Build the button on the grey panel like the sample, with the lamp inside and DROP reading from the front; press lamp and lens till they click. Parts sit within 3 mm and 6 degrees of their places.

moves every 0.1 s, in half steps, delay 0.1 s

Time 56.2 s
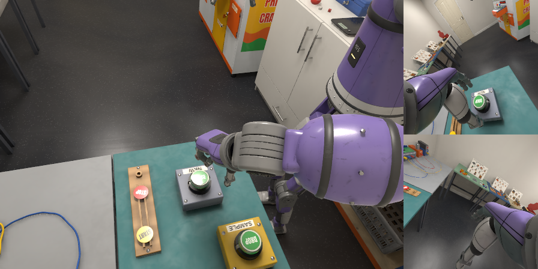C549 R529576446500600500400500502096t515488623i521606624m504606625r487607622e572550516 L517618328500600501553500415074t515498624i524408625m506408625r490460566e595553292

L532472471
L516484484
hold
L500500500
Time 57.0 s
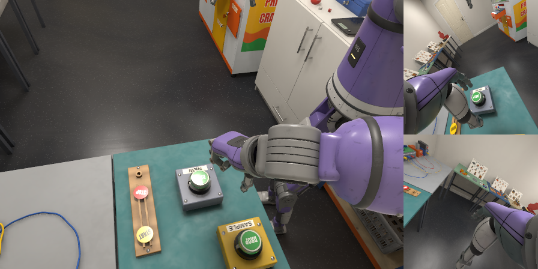C549 R529576446500600500400500503096t515488623i521606624m504606625r487607622e572550516 L522613323500600501553500415074t515498624i524408625m506408625r490460566e603551288

hold
hold
hold
hold
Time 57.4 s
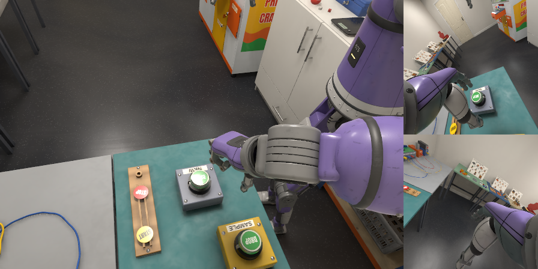C549 R529576446500600500400500503096t515488623i521606624m504606625r487607622e572550516 L522613323501600501553500415074t515498624i524408625m506408625r490460566e603551288

done
